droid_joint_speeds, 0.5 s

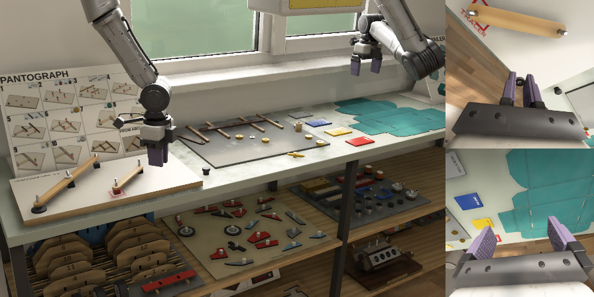R joints -36 17 35 133 34 -106 -12, 165 -447 189, 0 0 -100, 0 -100 0, 94. L joints 16 89 -122 115 -33 -31 -18, -52 491 93, 0 0 -100, 67 -74 0, 17. Torso joints 500. Base. Camera -1130 929 600, 80 -47 -38, -50 -87 2

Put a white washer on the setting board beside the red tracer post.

[0.00, 0.00, 0.00, 0.00, 0.00, 0.00, 0.00, 0.00, -0.01, 0.06, 0.05, -0.53, -0.95, 0.47, 0.21, 1.00, 0.000, 0.000, 0.000, 0.000]
